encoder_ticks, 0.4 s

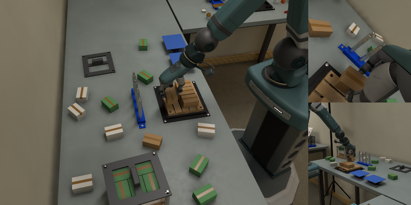R joints 18 4 137 3 -4, 468 -119 81, -3 -4 -100, 97 -25 -2, 21, tips 15 21 124, 15 70 126, 6 45 63. Torso joints 523. Base. Camera 826 483 769, -30 -62 -72, -90 44 -1
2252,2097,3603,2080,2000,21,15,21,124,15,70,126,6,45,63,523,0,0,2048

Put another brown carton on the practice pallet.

2253,2146,3618,2013,2003,6,16,32,122,17,59,123,6,45,63,524,0,0,2048
